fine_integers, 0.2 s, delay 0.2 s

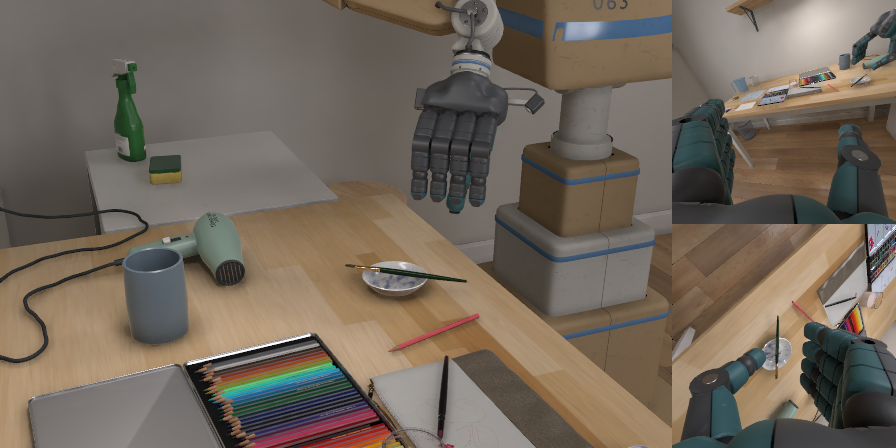R 377 -500 146, 40 -33 -85, 68 -52 52, 53, tips 0 -41 180, 43 38 184, 14 38 184, -14 38 184, -43 38 184. L 662 25 207, 25 -96 -15, -94 -20 -27, 156, tips 0 97 180, 43 -93 183, 14 -93 183, -14 -93 183, -43 -93 183. Camera 1415 -1050 588, -87 30 -39, 34 94 -1
37731,-49998,14561,23626,11550,3093,5318,0,-4099,18022,4273,3799,18366,1424,3799,18366,-1424,3799,18366,-4273,3799,18366,66166,2480,20656,13958,-14197,14809,15640,0,9662,18022,4273,-9340,18342,1424,-9340,18342,-1424,-9340,18342,-4273,-9340,18342

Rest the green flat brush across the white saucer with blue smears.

done
